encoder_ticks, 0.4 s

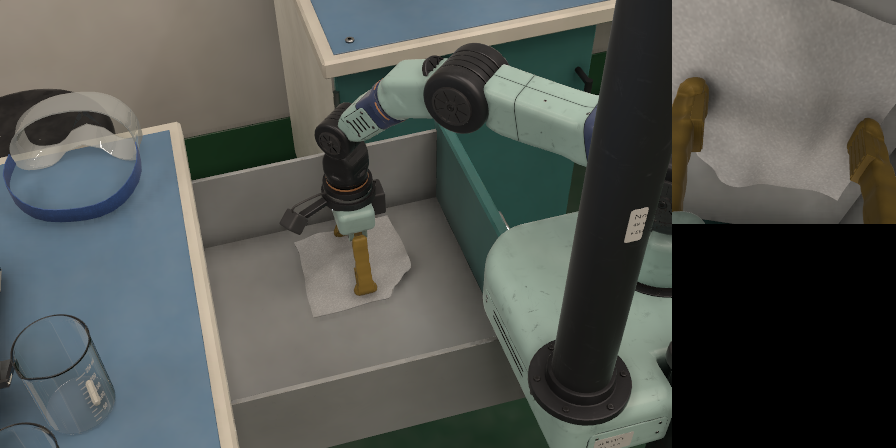R joints -42 76 58 0 45 -48, 344 257 14, 0 -1 -100, 100 1 0, 100. Torso joints 580. Camera -449 408 889, 70 -11 -71, -23 -97 -7
1567,2917,2712,2044,2565,1504,100,580

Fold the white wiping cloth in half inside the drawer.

1570,2932,2685,2042,2575,1503,100,579
